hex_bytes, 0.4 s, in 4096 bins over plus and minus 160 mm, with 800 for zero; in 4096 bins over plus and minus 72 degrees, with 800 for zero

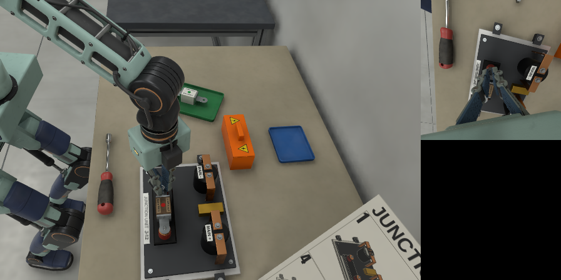R -49 604 364, 0 100 0, 81 0 59, 9. Camera 674, 7 77 63, 100 -9 0

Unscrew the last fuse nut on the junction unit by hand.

8008008007FC8077D9D47
